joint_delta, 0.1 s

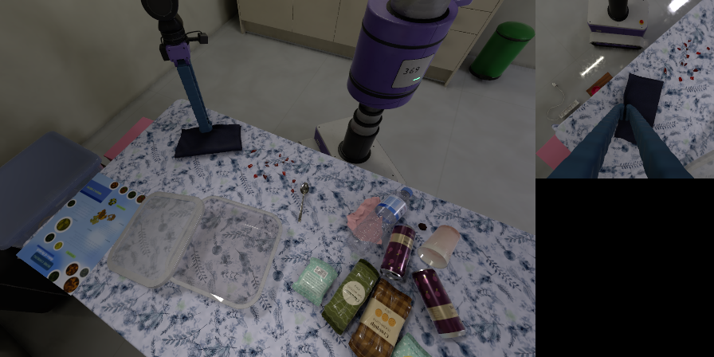R joints 89 54 88 6 37 -1, 72 -794 46, 7 -1 -100, 100 -6 7, 1. Torso joints 205. Camera 794 -712 720, -52 10 -85, 27 96 -5

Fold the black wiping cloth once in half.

R500508500501490499504
